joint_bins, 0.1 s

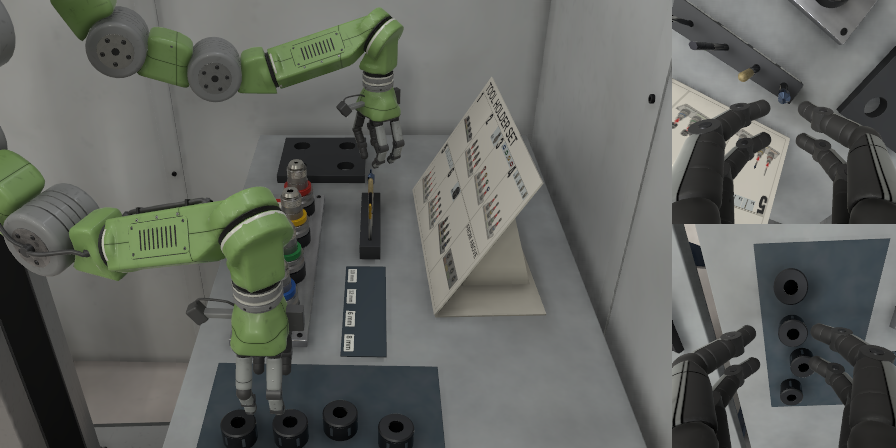R joints 23 -21 66 66 58 -144 -52, 433 -347 124, 0 1 -100, 7 100 1, 52, tips 18 -34 147, 18 34 147, -18 34 147, -18 -34 147. L joints 8 26 30 49 132 132 63, 615 272 129, 0 0 -100, -49 87 0, 26, tips 18 21 146, 18 -21 147, -18 -21 147, -18 21 146. Torso joints 818. Base. Camera 532 -1003 812, 0 83 -55, 100 -1 -3

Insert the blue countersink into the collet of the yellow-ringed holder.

129 128 128 128 128 128 127 105 128 128 128 128 128 128 128 128 128 128 128 128 128 128 128 128 128 128 128 53 128 128 128 128 128 128 128 128 128 128 128 128 128 128 128 128
